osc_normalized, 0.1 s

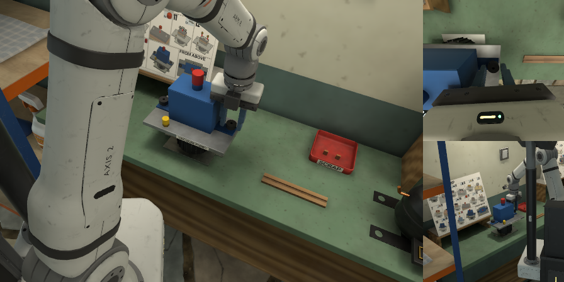R 337 360 131, 0 0 -100, 91 -40 0, 32. Base. Camera 206 -188 648, 11 68 -72, 99 -8 8

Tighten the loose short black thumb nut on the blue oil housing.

[0.003, 0.006, -0.001, 0.000, 0.000, 0.124, 0.30, 0.000, 0.000, 0.000]
